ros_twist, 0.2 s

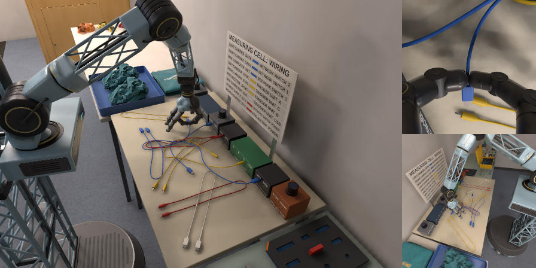R 636 338 33, 1 0 -100, -100 2 -1, 0, tips 0 -14 158, 30 111 167, 0 9 160, -30 111 168. Base. Camera 413 -843 909, 19 76 -62, 97 -23 1

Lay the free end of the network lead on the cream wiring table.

twist: {linear: {x: 0.000, y: 0.000, z: 0.000}, angular: {x: 0.00, y: 0.00, z: 0.00}}
gripper: {position: 0.000}
thumb: {thumb_x: 0.000, thumb_y: 0.000, thumb_z: 0.000}
index: {index_x: 0.000, index_y: -0.011, index_z: 0.008}
middle: {middle_x: 0.000, middle_y: 0.000, middle_z: 0.000}
ring: {ring_x: 0.000, ring_y: -0.018, ring_z: 0.008}
cmd_vel: {linear: {x: 0.000, y: 0.000}, angular: {z: 0.00}}
